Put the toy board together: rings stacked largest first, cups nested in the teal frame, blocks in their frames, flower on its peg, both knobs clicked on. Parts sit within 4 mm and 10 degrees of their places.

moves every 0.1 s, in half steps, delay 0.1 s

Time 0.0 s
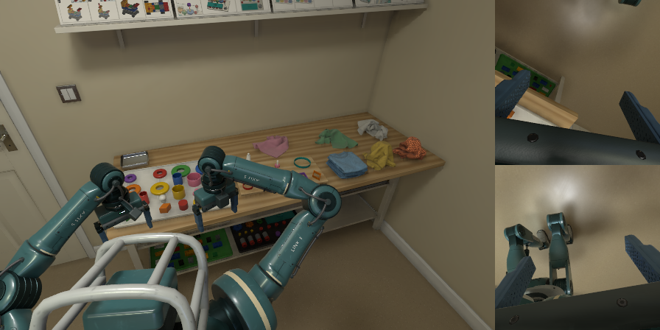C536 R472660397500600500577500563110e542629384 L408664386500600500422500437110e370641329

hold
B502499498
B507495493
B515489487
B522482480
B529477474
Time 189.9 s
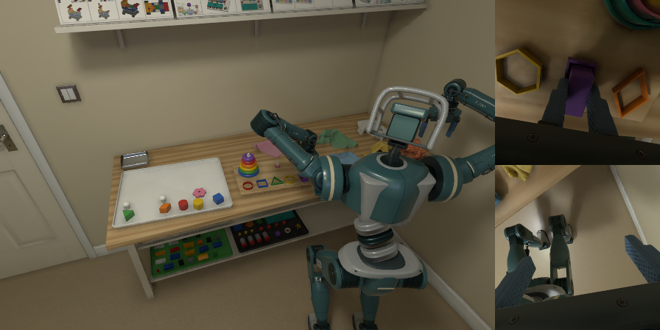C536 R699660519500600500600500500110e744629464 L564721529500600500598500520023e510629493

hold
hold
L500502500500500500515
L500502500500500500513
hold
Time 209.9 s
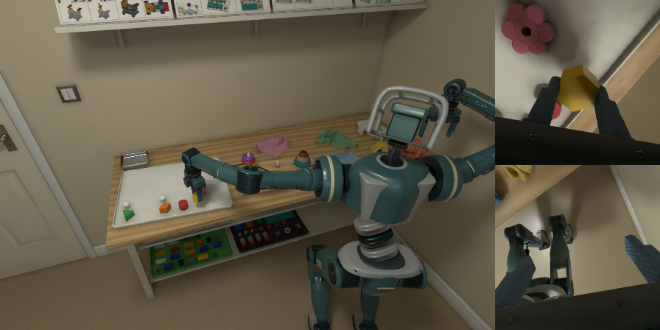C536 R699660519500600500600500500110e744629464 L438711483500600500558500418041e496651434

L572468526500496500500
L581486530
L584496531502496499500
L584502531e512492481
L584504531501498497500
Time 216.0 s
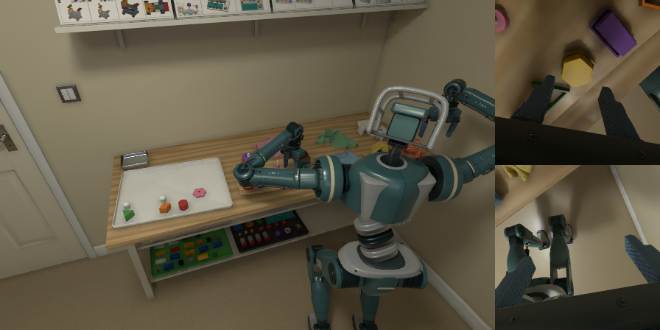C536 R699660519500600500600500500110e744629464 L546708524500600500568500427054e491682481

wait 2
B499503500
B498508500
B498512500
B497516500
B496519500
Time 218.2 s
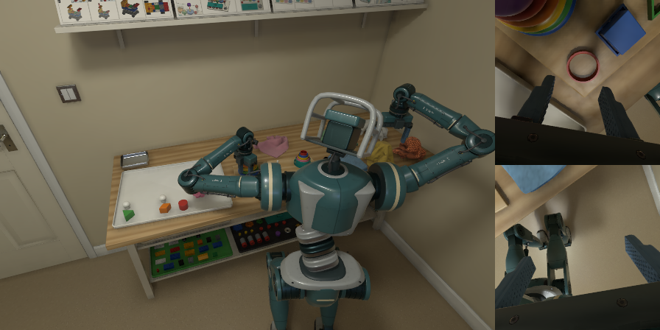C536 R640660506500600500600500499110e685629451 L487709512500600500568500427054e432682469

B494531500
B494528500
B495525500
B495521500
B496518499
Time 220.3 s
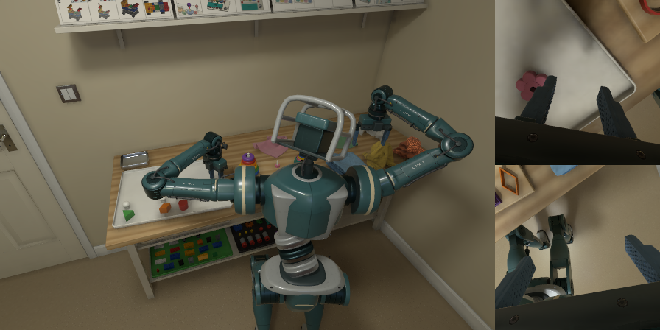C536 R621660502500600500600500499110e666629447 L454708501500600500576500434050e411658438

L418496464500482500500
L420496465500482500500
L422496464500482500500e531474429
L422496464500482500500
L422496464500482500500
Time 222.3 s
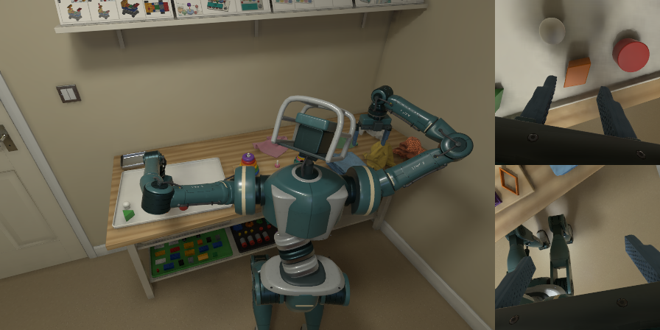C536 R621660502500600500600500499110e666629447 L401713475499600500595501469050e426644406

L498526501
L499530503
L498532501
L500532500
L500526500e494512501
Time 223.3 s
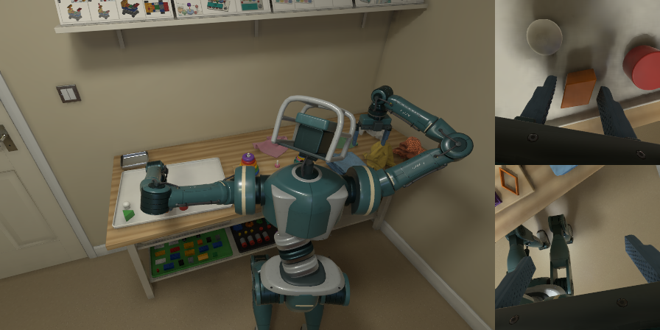C536 R621660502500600500600500499110e666629447 L401724476500600500595501469050e424647408

L500500500
L500500500500500500496
hold
L500500500500500500496
hold
L500500500500500500496
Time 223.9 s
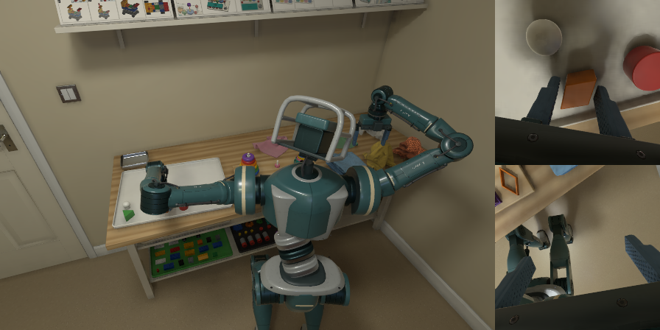C536 R621660502500600500600500499110e666629447 L401724476500600500595501469042e424647408

hold
L500500500500500500496
hold
L500500500500500500496
hold
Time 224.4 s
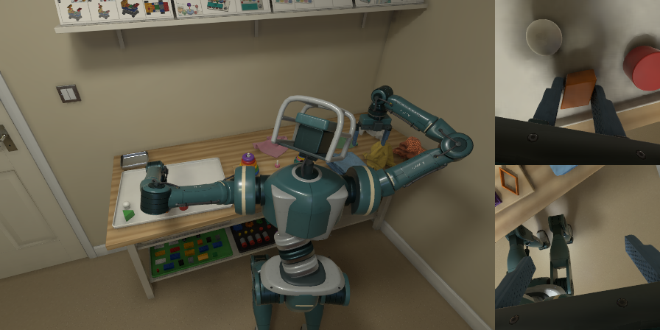C536 R621660502500600500600500499110e666629447 L401724476499600500595501469031e424647408

L500500500500500500496
hold
L500500500500500500496
hold
L500500500500500500505
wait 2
L500490500
L500480500
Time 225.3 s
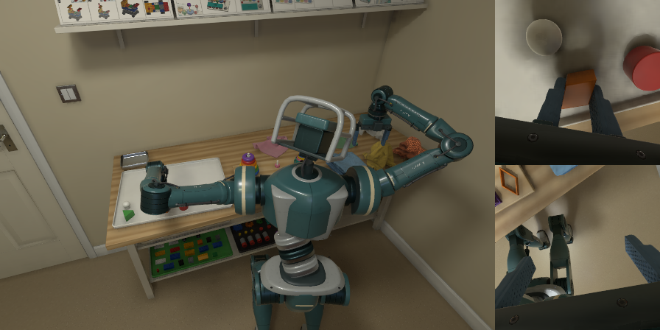C536 R621660502500600500600500499110e666629447 L401723476499600500595501469029e424647408

L500466500
L503454501
L513444506
L528442514500498500500
L550458523499492498500
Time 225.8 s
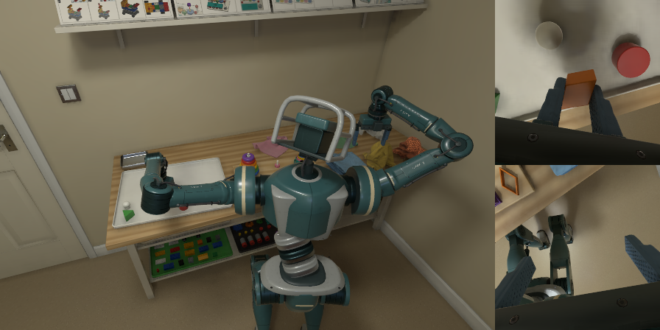C536 R621660502500600500600500499110e666629447 L404711477499600500595501469029e426644406

L567476529499484498500
L577492535500482500500e489498518
L582498536500482500500
L583500538502482499500
L585498541501482497500
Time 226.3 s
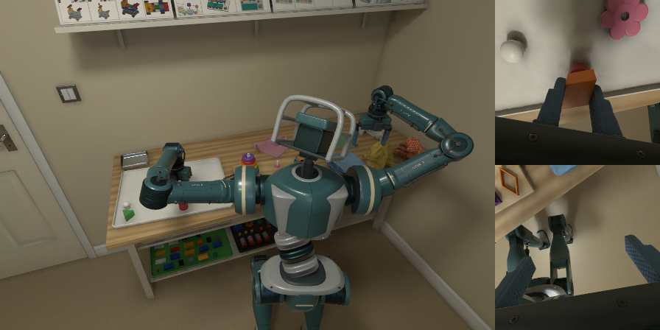C536 R621660502500600500600500499110e666629447 L423708486499600500599501484029e423643412

L585498541499484498500
L583500540500484500500
L581500541502482499500
L581498541502482499500
L583498538500484500500e463562592
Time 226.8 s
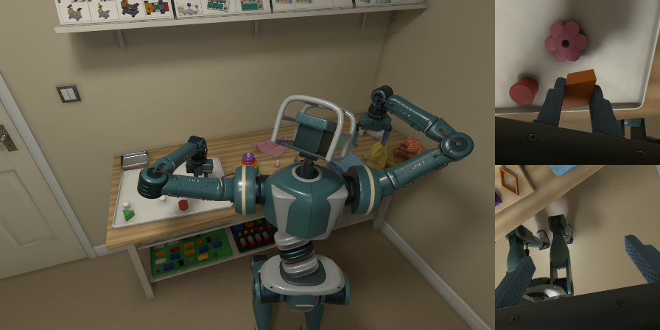C536 R621660502500600500600500499110e666629447 L446708497499600500600501500029e415647429

L582500536500486500500
L570498530499486498500
L552498523499488498500e491644611
L545498523502490499500
L550498523500492500500e527590600
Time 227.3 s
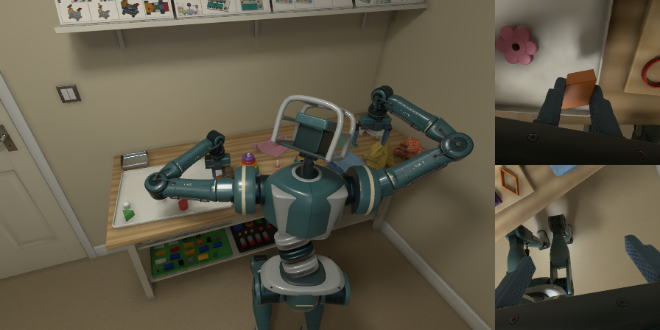C536 R621660502500600500600500499110e666629447 L463707505500600500599500511029e411679458

L561498523500490500500e531542595
L571498524500488500500e533510591
L579500522500486500500e538498591
L585500521500484500500e541488589
L590500518502484499500e547478586
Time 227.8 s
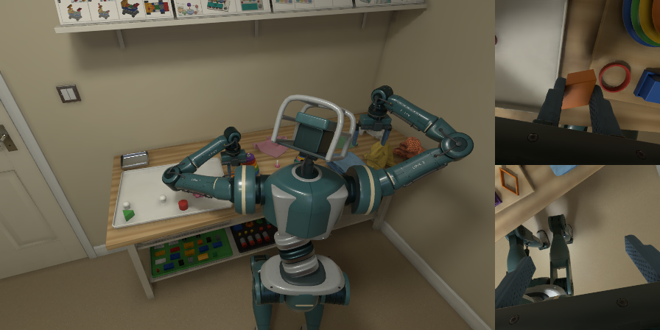C536 R621660502500600500600500499110e666629447 L482707511499600500597501523029e420684483

L594500516501484497500e553468581
L594500516499484498500e557458576
L592500517499484498500e557450569
Re498502501 L589500519502484499500e559442559
L587498520502486499500e562440552
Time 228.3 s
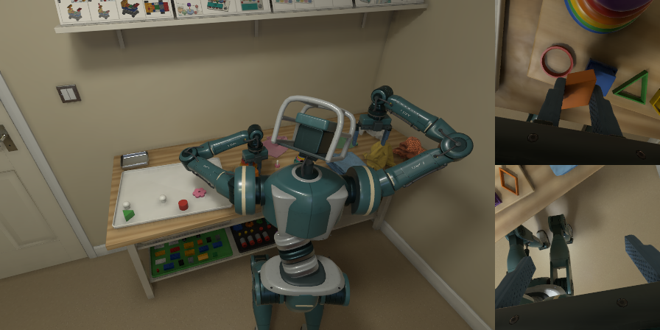C536 R621661502500600500600500499110e666629447 L506707516499600500593501537029e435672503

L590496518499486498500
L592498517499486498500e580478551
L592498517501484497500
L589496519501484497500
L589498519501486497500
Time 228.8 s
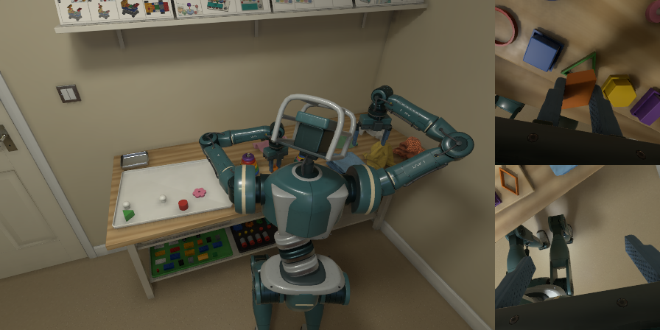C536 R621660502500600500600500499110e666629447 L530706521499600500587501549029e457665516

L592500517500486500500
L593500518500486500500
L594498520502486499500
L593498523502484499500
L594498520502484499500
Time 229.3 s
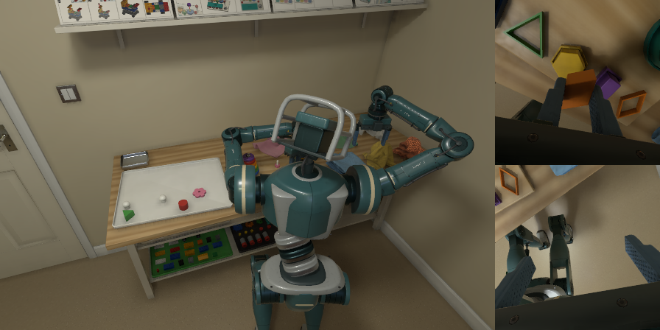C536 R621660502500600500600500499110e666628447 L555706527499600500579501561029e481662522

L594498520501486497500
L589496519501486497500
L579500517502484499500
L567506517502486499500
L549518514500492500500
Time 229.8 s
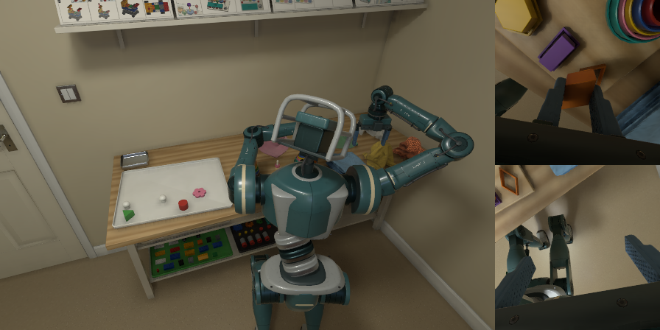C536 R621660502500600500600500499110e666628447 L577706532499600500570501571029e504661520

L529530507
L513536502
L504532500501500497500
L502528499
L501524502
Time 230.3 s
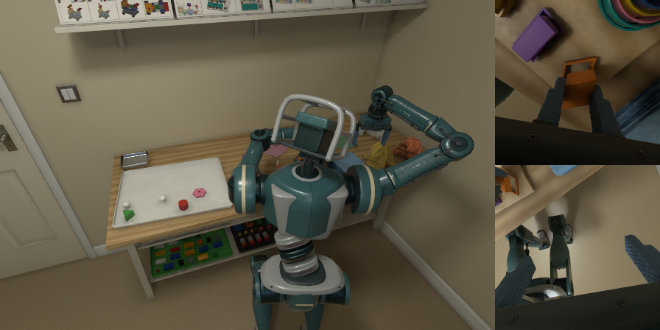C536 R621660502500600500600500499110e666629447 L582714533500600500569500572029e507665520

L501514502
hold
hold
L496506498
L496512498
L496514498
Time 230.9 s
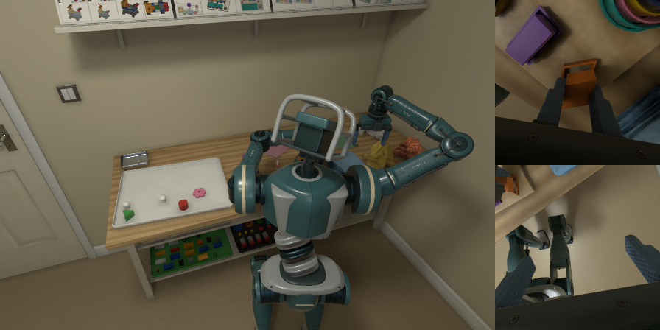C536 R621660502500600500600500499110e666629447 L581717532500600500569500572029e507667520

L496512498
L499510498
L500510500
L500512500
L500512500
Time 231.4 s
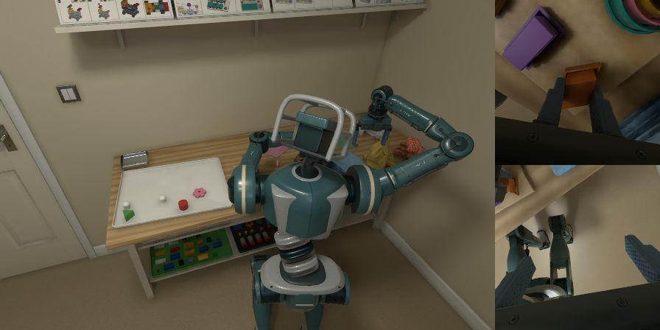C536 R621660502500600500600500499110e666629447 L581720532500600500569500572029e506668520

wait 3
L500502500
hold
hold
L500502500500500500515
L500502500500500500514
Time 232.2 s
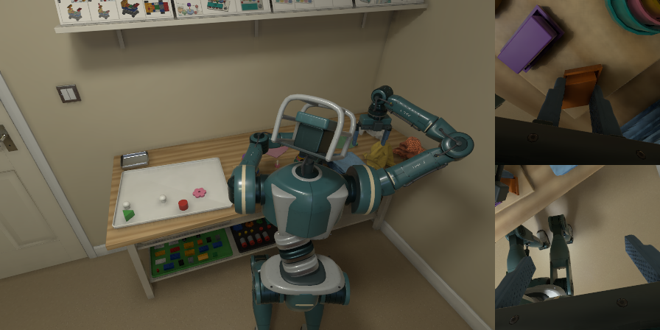C536 R621660502500600500600500499110e666629447 L581721532500600500569500572029e507669520

hold
hold
L500498500
L500490500
L500480500
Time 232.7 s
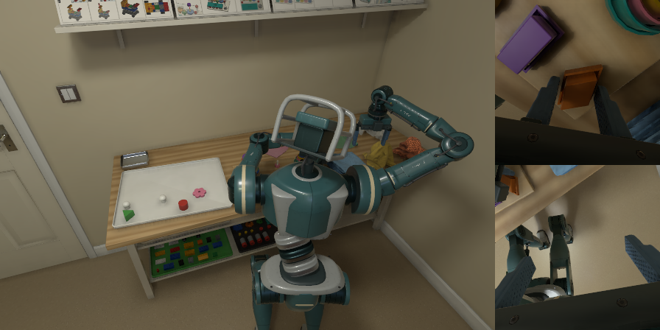C536 R621660502500600500600500499110e666629447 L581721532500600500569500572043e507668520

L500468500
L499458498
L499454498
L499458498
L499472498
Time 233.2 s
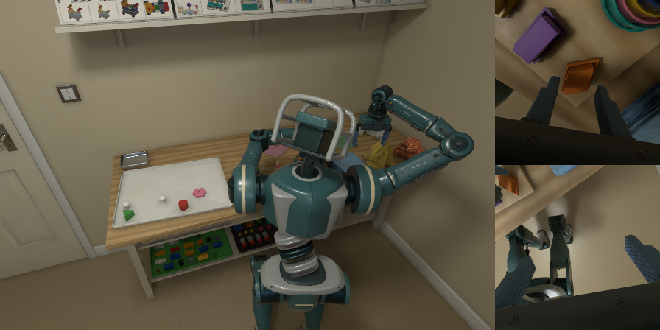C536 R621660502500600500600500499110e666629447 L581712532500600500569500572043e507663520

hold
hold
hold
L488500500500502500517
L476500498500506500500
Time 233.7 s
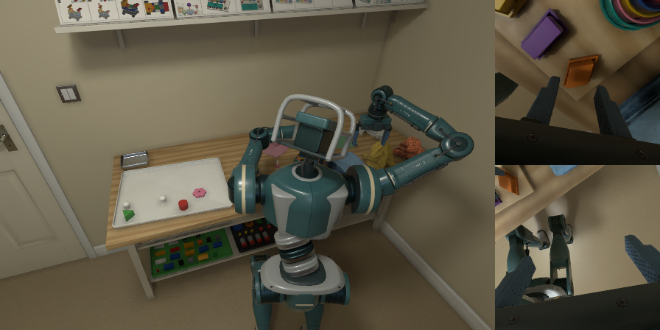C536 R621660502500600500600500499110e666629447 L580709532500600500570500572048e506662520

L465500495500510500500
L455500489500512500500
L439498486500516500500
L425496485498520501500
L415492484498522501500
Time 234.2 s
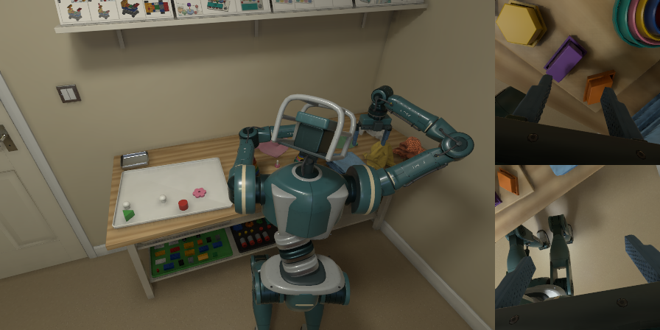C536 R621660502500600500600500499110e666629447 L566709529500600500578500562060e491663522

L411492484500522500500
L408494483500522500500
L408496483499524503500
L408498483499524503500
L409498485498524501500
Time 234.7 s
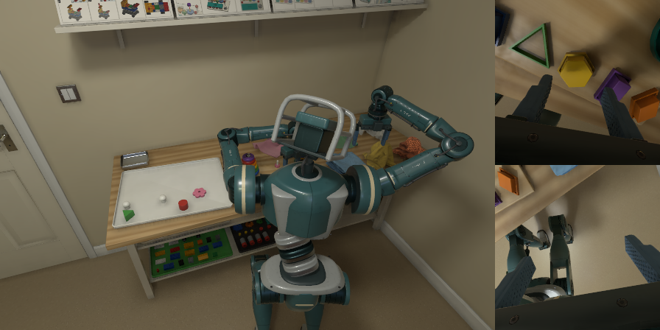C536 R621660502500600500600500499110e666629447 L542707524500600501590500544060e467664520

L410496482498524501500
L409496481498522501500
L410496480500522500500
L410496482500524500500
L410496482499524503500
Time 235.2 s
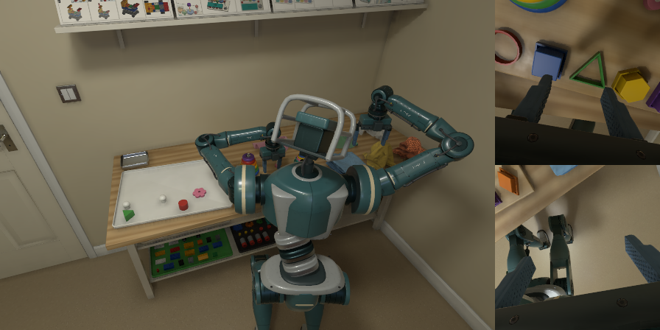C536 R621660502500600500600500499110e666629447 L517706519500600501597499524060e444666510

L410498480499524503500
L412500479498522501500
L411500481500522500500
L411498484500524500500
L411496484498524501500
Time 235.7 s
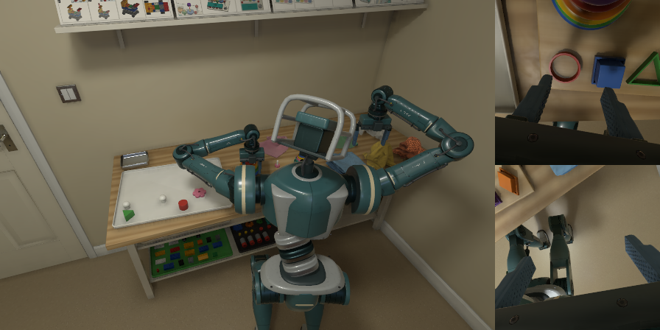C536 R621660502500600500600500499110e666629447 L493706513500600501600500502060e424669490

L410494480498526501500
L410492475501528502500
L411496472501526502500
L412502470498524501500
L415502468498520501500
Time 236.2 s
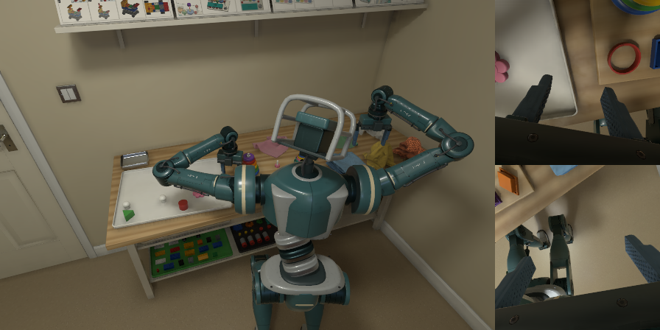C536 R621660502500600500600500499110e666629447 L470705506500600500598500479060e411670463

L416498465500520500500
L419496463500520500500e492504392
L418498461501522502500
L418498457501522502500e507508399
L417498455500522500500
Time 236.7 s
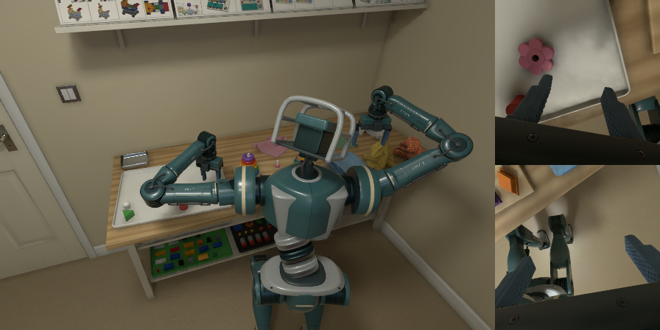C536 R621660502500600500600500499110e666629447 L445704495500600501591500459060e410671434

L419502459498522501500
L421504462498522501500e523480415
L428508463500522500500e528470424
L435512463501520502500
L446520469501514502500
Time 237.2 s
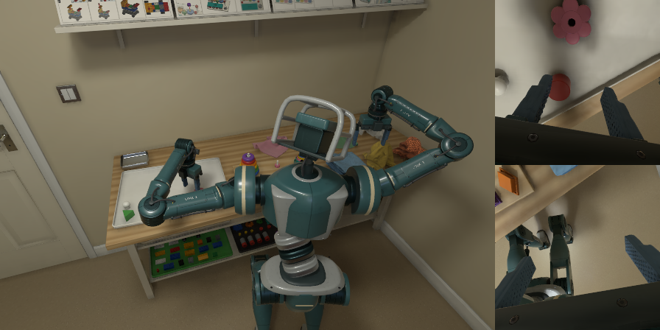C536 R621660502500600500600500499110e666629447 L428706485500600501583500443060e417667412

L454526476
L469526481
L480522486
L492512493
hold
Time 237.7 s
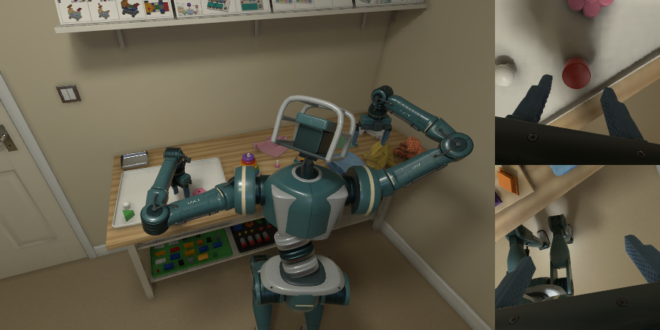C536 R621660502500600500600500499110e666629447 L420712480500600501581500441060e420667406

hold
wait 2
L498508501
L498518501
L497528499
L497532499
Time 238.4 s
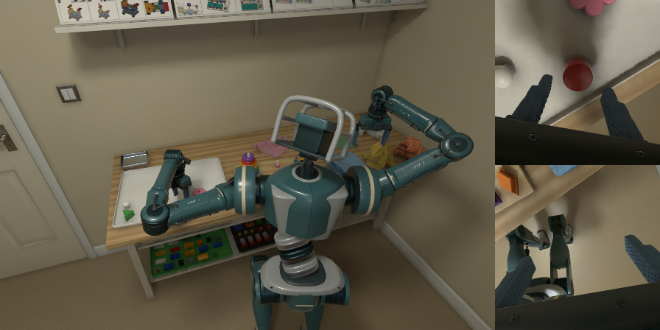C536 R621660502500600500600500499110e666629447 L420715480500600501581500441060e421667405

L501534502
L504530502
L503526501e499506503
L500520500
L499516498
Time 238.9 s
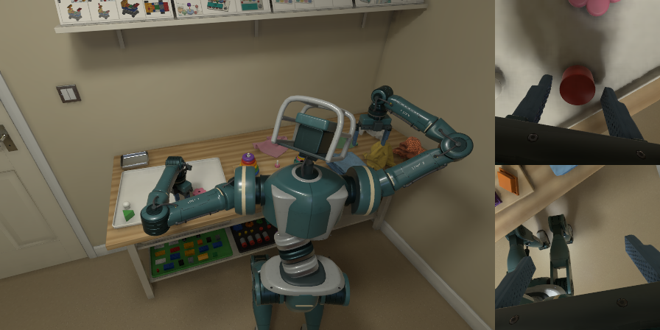C536 R621660502500600500600500499110e666629447 L420723481500600501581500441060e421667405

L499514498
L500510500
hold
L500500500
L500500500500500500496
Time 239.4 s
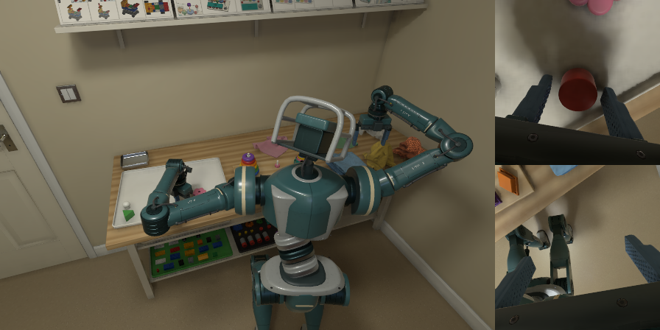C536 R621660502500600500600500499110e666629447 L420725480500600501581501441060e421667405

hold
L500500500500500500496
L500500500500500500496
L500500500500500500496
L500500500500500500496
